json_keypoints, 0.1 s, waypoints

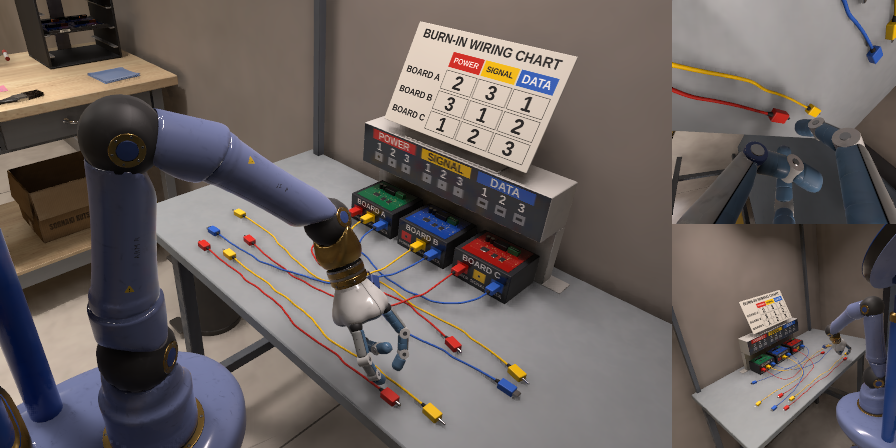R 353 -226 915, 1 -54 -84, 1 -84 54, 34, tips 0 28 103, 20 11 146, -20 12 147. Base. Camera -133 -618 1569, 59 61 -53, 73 -68 3
{"arm": {"points": [352.1, -162.0, 1016.6, 352.8, -203.7, 900.9, 353.4, -249.0, 929.7], "thumb": [0.0, 28.2, 102.7], "index": [19.9, 11.4, 146.2], "middle": [-20.2, 11.7, 146.9]}, "base": [0.0, 0.0, 0.000]}

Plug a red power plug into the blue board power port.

{"arm": {"points": [350.4, -162.9, 1000.6, 351.4, -204.2, 884.8, 352.4, -249.7, 913.5], "thumb": [0.0, 28.8, 102.5], "index": [20.2, 11.4, 146.3], "middle": [-20.2, 11.6, 147.0]}, "base": [0.0, 0.6, 0.000]}
